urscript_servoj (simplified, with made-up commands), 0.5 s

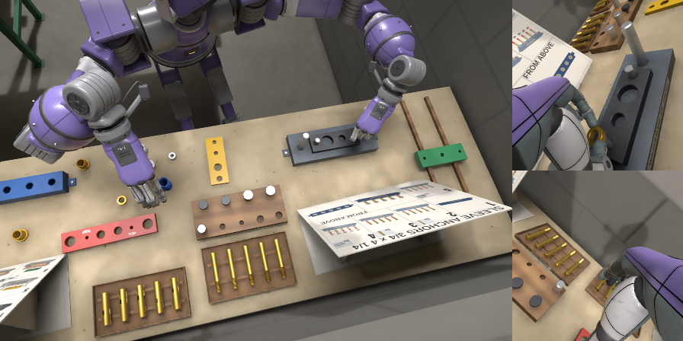R joints 117 52 -37 117 -107 115 -130, 480 -227 249, 0 0 -100, 100 0 0, 96, tips 15 -12 123, 21 106 124, 4 106 125, -13 107 122. L joints 107 74 -64 88 111 -74 -45, 521 361 75, 0 0 -100, -56 83 0, 10, tips 18 -29 107, 18 -63 108, 6 -45 65, -10 -42 58. Torso joints 333. Base. Camera 748 -120 920, -27 16 -95, 41 91 4
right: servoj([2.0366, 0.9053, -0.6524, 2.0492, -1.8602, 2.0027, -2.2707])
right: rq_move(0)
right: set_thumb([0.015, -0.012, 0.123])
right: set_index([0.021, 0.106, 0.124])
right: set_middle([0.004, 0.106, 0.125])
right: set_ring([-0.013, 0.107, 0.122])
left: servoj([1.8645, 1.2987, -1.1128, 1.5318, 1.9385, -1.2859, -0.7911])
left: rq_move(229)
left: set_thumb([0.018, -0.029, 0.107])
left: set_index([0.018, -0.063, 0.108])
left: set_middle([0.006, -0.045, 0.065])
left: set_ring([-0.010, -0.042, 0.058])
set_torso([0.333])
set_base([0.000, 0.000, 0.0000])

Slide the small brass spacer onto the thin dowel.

left: servoj([1.8518, 1.2978, -1.1150, 1.5337, 1.9366, -1.2708, -0.7946])
left: rq_move(255)
left: set_thumb([0.018, -0.032, 0.105])
left: set_index([0.019, -0.058, 0.105])
left: set_ring([-0.010, -0.041, 0.058])
